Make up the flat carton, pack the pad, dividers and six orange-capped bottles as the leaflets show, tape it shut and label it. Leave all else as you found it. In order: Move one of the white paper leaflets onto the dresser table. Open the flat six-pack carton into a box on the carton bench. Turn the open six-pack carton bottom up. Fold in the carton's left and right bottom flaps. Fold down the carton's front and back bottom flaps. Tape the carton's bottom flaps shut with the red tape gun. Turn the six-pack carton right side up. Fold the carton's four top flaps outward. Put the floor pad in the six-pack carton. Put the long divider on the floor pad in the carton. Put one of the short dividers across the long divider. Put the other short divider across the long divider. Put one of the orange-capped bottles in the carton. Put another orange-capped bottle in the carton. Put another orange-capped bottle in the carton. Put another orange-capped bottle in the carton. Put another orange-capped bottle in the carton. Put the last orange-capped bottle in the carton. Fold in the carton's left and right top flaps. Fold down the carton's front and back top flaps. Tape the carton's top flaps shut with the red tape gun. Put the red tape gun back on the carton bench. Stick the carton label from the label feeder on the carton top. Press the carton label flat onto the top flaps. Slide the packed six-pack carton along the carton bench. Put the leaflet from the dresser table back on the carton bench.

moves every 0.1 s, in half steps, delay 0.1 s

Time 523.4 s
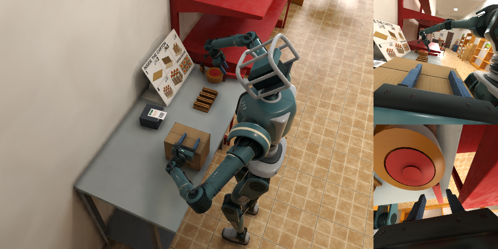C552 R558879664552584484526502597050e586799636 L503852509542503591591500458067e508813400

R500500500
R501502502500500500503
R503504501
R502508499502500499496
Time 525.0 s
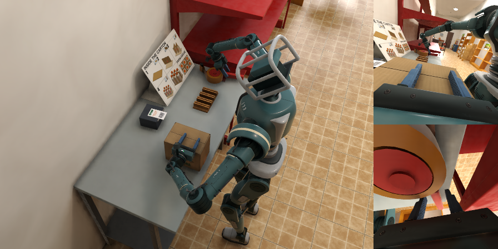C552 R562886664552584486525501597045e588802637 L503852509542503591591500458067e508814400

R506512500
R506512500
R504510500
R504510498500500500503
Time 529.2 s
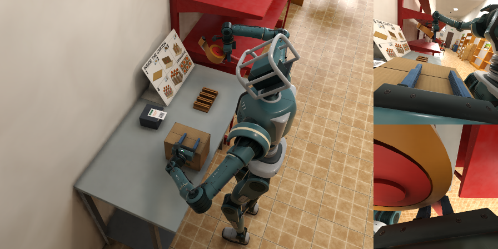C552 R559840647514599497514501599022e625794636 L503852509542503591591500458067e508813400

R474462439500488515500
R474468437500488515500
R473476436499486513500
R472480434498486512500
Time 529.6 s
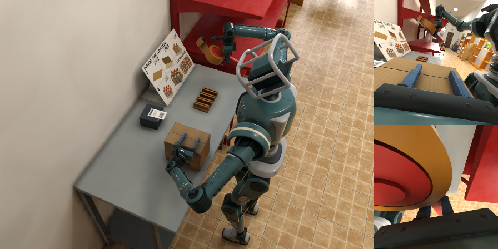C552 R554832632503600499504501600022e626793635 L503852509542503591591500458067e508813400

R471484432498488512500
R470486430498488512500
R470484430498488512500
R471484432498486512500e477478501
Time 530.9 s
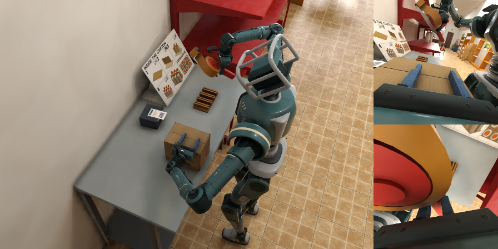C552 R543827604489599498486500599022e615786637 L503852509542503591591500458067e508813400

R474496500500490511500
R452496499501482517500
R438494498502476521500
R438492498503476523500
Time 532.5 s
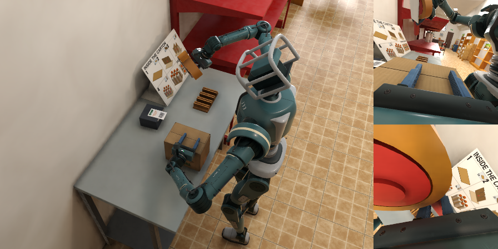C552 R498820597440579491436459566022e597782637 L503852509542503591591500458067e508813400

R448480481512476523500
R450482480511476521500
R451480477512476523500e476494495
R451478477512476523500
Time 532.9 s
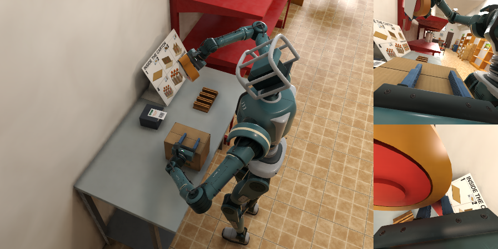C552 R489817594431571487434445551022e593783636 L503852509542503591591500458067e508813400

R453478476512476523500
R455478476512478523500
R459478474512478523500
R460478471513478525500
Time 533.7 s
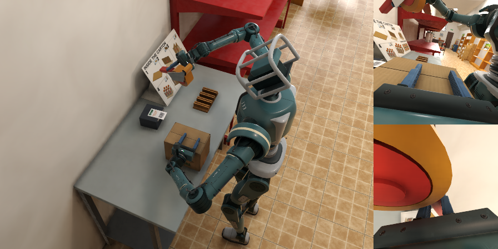C552 R471809583416548474448416516022e581783634 L503852509542503591591500458067e508813400

R500498500
R500498500499500498500
hold
R500500500
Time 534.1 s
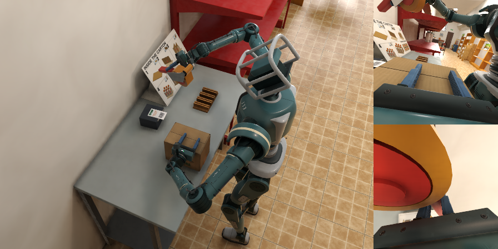C552 R471808583416547474448416515022e581783634 L503852509542503591591500458067e508813400

R500500500497500497500
hold
R492496492502496504500
R483490479508488514500
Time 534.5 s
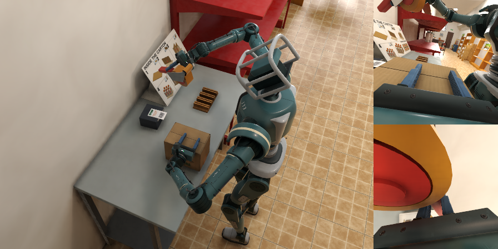C552 R470808583416547473449416514022e581783634 L503852509542503591591500458067e508813400

R474484470512482519500
R473482466513480521500
R475480467514480522500e479496491
R475480467515480524500
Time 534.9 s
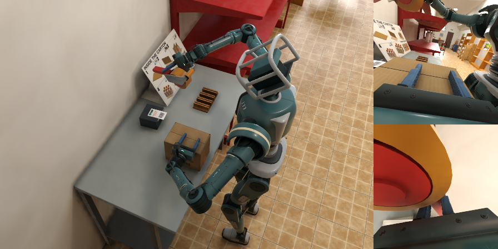C552 R465805577414538467460409501022e577784633 L503852509542503591591500458067e508813400

R477480466515480524500
R480482467513482525500
R482480467513484525500
R483480466513484525500
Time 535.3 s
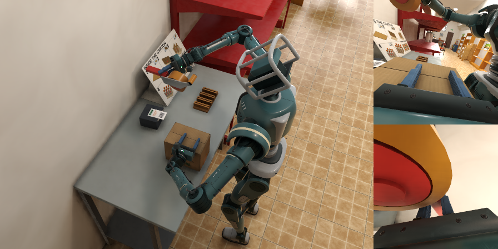C552 R460801570413525458479403486022e573784631 L503852509542503591591500458067e508813400

R486480467513484525500
R488482466513484525500
R488482466513486525500
R490484465513486525500
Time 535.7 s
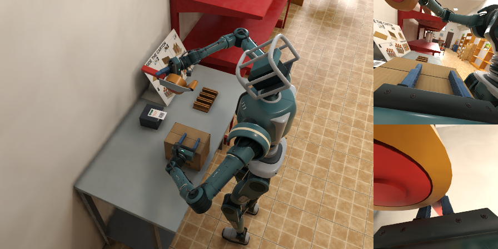C552 R457797562414511449503404473022e567789629 L503852509542503591591500458067e508813400

R492484466511486526500
R495482467512488528500
R497484467512488528500
R498484468512488528500
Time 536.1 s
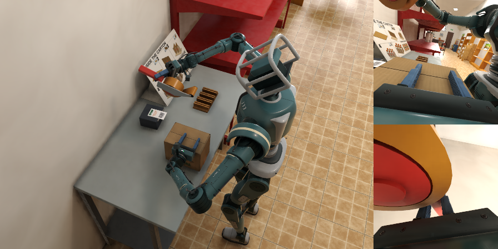C552 R456794555419499442526410465022e563796627 L503852509542503591591500458067e508813400

R498484468509490527500
R499486468509490527500
R500488470510490528500
R502486473510492528500
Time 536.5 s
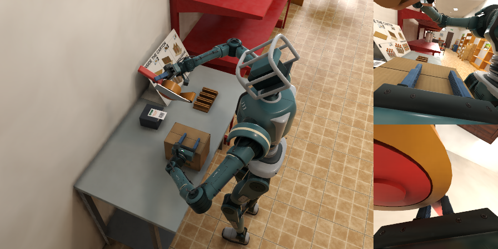C552 R455791550424489436544419462022e560801625 L503852509542503591591500458067e508813400

R504488472508492529500
R505488472508494529500
R507490471506494530500
R506488474506494530500
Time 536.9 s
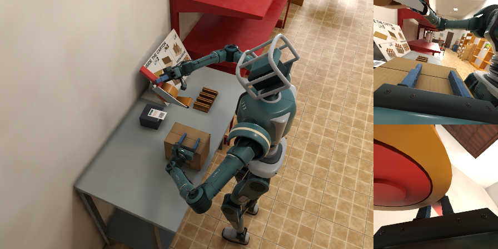C552 R457788543432475431565436459022e556810620 L503852509542503591591500458067e508813400

R507490475506494530500
R510490476506496530500
R512492477506498530500
R514494477504498531500
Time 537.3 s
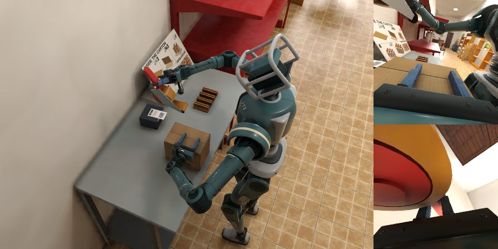C552 R459786538442464427579455459022e553817616 L503852509542503591591500458067e508813400

R511494480504498529500
R511494480504498529500e488520481
R513494479504498531500
R514496481502500532500
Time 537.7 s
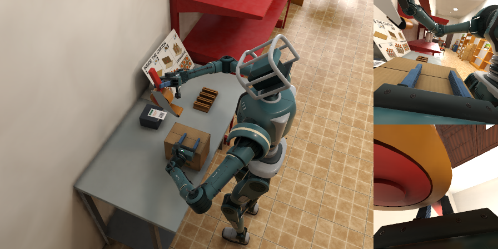C552 R461785533452454425587475459022e551822612 L503852509542503591591500458067e508814400

R516496482502500530500
R517498484502500530500
R514496487499500524500
hold
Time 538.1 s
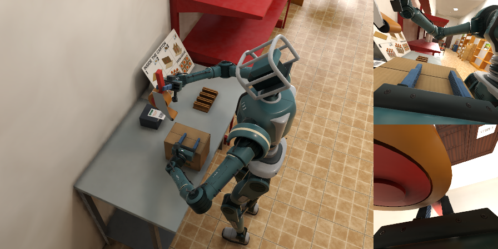C552 R465785530462446425591494458022e550828607 L503852509542503591591500458067e508814400

R501498497500500504500
hold
hold
R489504500498500496500
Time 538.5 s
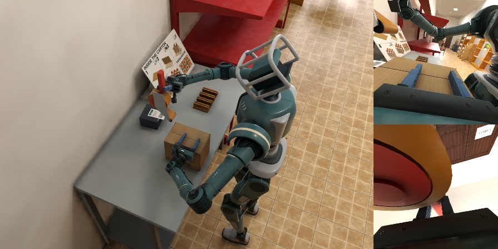C552 R465785530463445425591495458022e550828606 L503852509542503591591500458067e508814400

R480512500498500494500
R471520497497500493500
R464524496496500491500
R457530496495502487500
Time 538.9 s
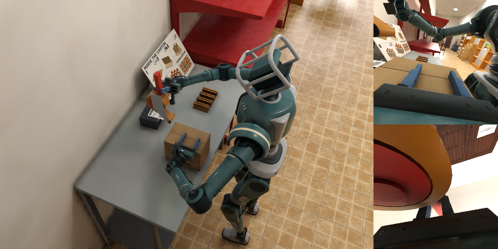C552 R461788530460446426591491459022e548829604 L503852509542503591591500458067e508814400

R454534500495502487500
R452538501494500485500
R454536498495500487500
R455532497496500486500e482492473
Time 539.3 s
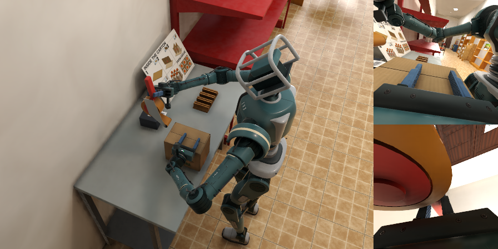C552 R450797529454447429589479459022e544830597 L503852509542503591591500458067e508814400

R460528497497500488500
R467522499496502491500
R475518498497502493500
R485508500
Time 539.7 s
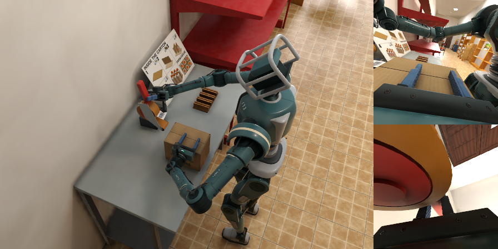C552 R443802529450449430587472459022e541829592 L503852509542503591591500458067e508813400

hold
hold
hold
R496506502499500498500
R493512503496500495500
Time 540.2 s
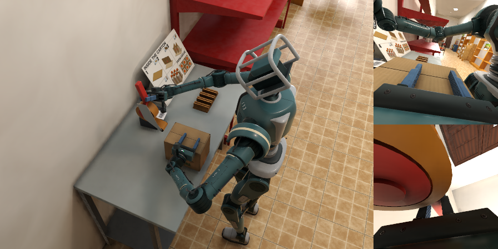C552 R442802529450449430586471459022e540829591 L503852509542503591591500458067e508813400

R488522503495500493500
R486526504497500493500
R485530506496500491500
R485530506496500491500
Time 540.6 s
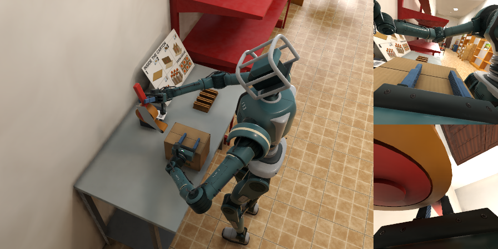C552 R440808530447450432585465460022e540830589 L503852509542503591591500458067e508813400

R485532506496500491500
R485532506496500491500
R485534506494500492500
R487534505494500492500
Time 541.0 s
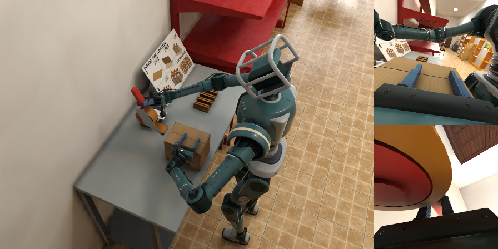C552 R437815531444451433582458461022e539831586 L503852509542503591591500458067e508813400

R491536504496500491500
R494536502497500493500
R498534501498500494500
R501528497498500496500
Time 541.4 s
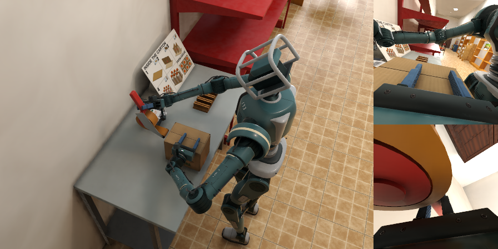C552 R436823532441453434580453462022e540833583 L503852509542503591591500458067e508813400

R508516494e505506507
R513506495
R511500495
R507500495
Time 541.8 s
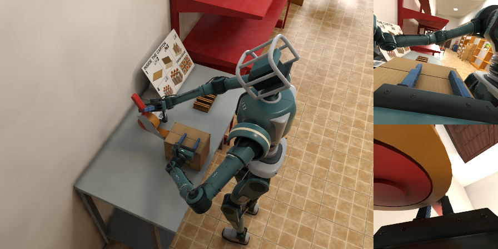C552 R438825531441453434580453462022e541835585 L503852509542503591591500458067e508813400

R505498496
R504498498
R504498498
R504498498
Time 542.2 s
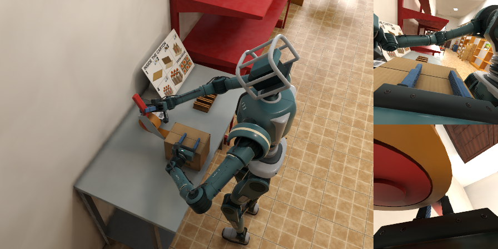C552 R439825530441453434580453462022e542836586 L503852509542503591591500458067e508813400

R504500498
R504502498
hold
R501500497
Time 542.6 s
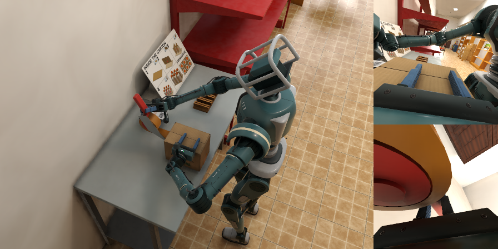C552 R440825530442453434580454462022e542836586 L503852509542503591591500458067e508813400

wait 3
R500500496498500494500
R500500494
R500496494
R500490496
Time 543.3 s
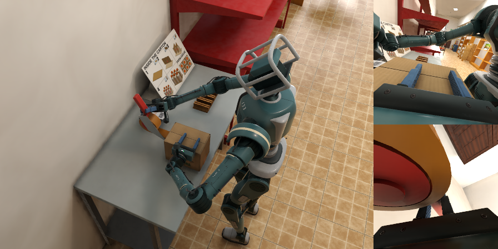C552 R440825530441453434580454461022e542836586 L503852509542503591591500458067e508813400

R500484496
R498480496
R498478496
R501478497
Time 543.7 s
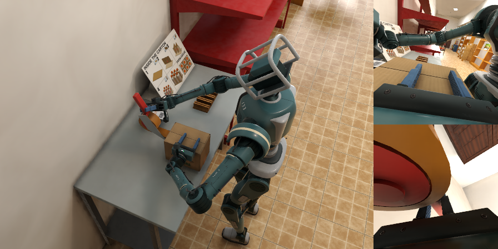C552 R440821529441453434580454461022e542835587 L503852509542503591591500458067e508813400

R504478498
R503478497498500496500
R503478497
R502478495499498498500
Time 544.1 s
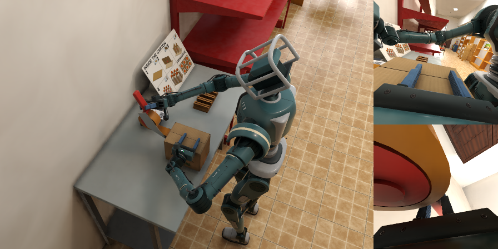C552 R440817529442453434580455461022e543834589 L503852509542503591591500458067e508813400

R505480496
R505480496
R507482495497500499500
R510482493498500501500
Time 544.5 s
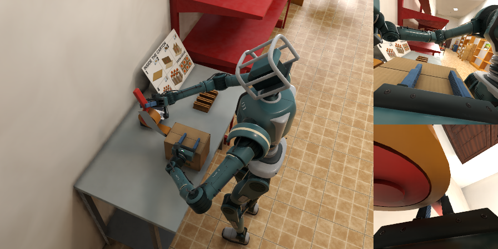C552 R441813529443452433582457461022e542833590 L503852509542503591591500458067e508813400

R514484492500500500500
R516484491500500500500
R518486492500498500500
R522490491500498500500
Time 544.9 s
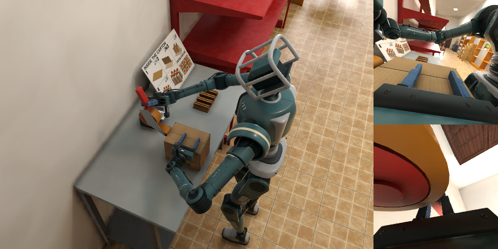C552 R444810528445451432583461460022e544834592 L503852509542503591591500458067e508813400

R527494486502500504500
R532496484503500507500
R538496477503498507500
R545498472503498507500e519514514
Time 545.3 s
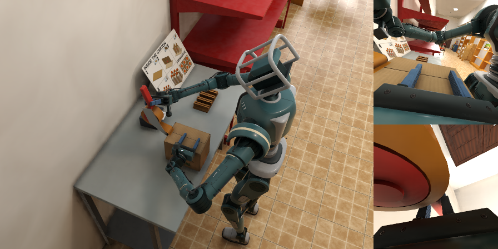C552 R450806525449450431586469459023e546835595 L503852509542503591591500458067e508813400

R551500472504498509500
R553502471505498511500
R555504470505500511500
R554506473503500507500
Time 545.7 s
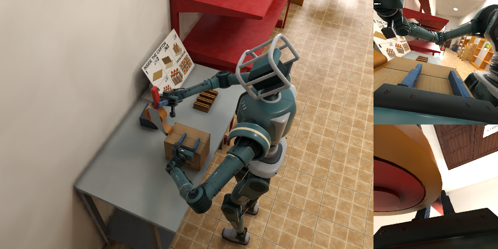C552 R460803521456448427589485458025e549837597 L503852509542503591591500458067e508813400

R552508474502498504500
R543510478502498504500
R532510482500498500500
R518510486498498494500
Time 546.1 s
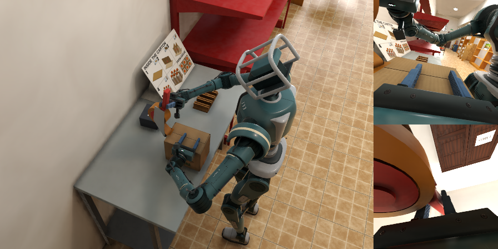C552 R468801517461447425590494457027e551839599 L503852509542503591591500458067e508813400

R509510490
hold
hold
hold
R493510499
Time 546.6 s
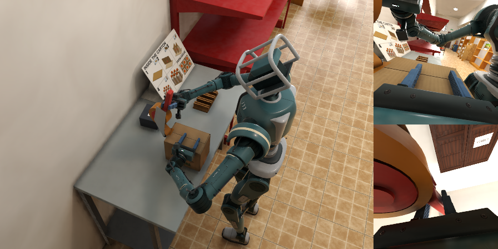C552 R470801516462447424590496457028e552840599 L503852509542503591591500458067e508813400

R486508502
R478508505
R475506508
R473506509498500494500
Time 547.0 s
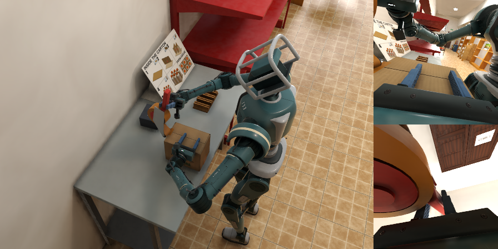C552 R466802517460447425590492458027e551839598 L503852509542503591591500458067e508813400

R473504509498500494500 L499512498
R472502512498500494500
R474500511498500494500
R477500512e489484500
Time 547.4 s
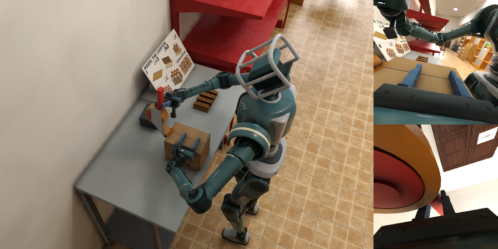C552 R461802520459447426590490458024e548837596 L503852509542503591591500458067e508813400

R479500511498500496500
R482500508
R486498504
hold
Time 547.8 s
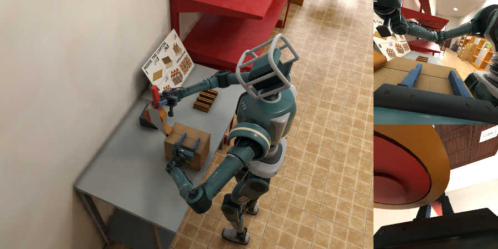C552 R457802521458447426590488458022e547834596 L503852509542503591591501458067e508813400

hold
hold
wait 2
R498498494504498498500
R497498493509498496500
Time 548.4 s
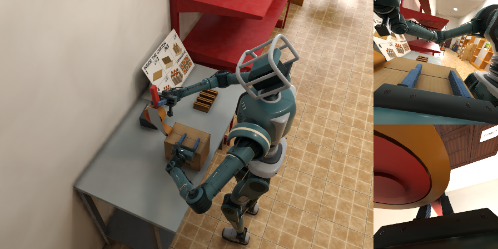C552 R457802521458448425590488458022e546833596 L503852509542503591591501458067e508813400

R500498500
R507500506
R507500506
R504500500
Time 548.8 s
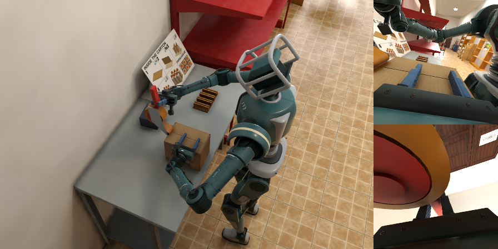C552 R458802522458451424590488458022e546832599 L503852509542503591591501458067e508813400

R504502498
R504504498
hold
R499504498
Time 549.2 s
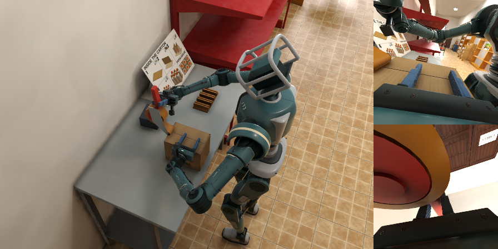C552 R458802521458451424590488458022e547833599 L503852509542503591591501458067e508813400

R499504498
hold
hold
R500504500
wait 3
R503504501
R509504501
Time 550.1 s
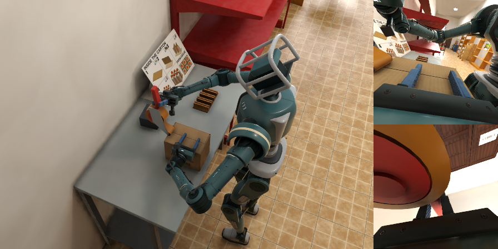C552 R459802521458451424590487458022e547833599 L503852509542503591591501458067e508813400

R513504499501500502500
R516504496502500504500
R518504492
R522504491502500506500
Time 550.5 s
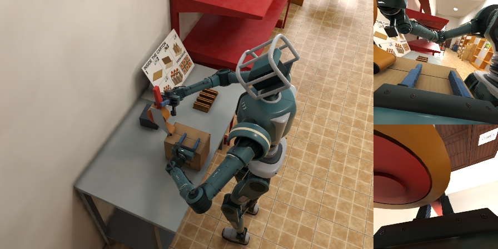C552 R462802521458451424590488458022e549835600 L503852509542503591591501458067e508813400

R522502491502500506500
R524502490502500506500
R526502489502500506500
R524502490502500506500
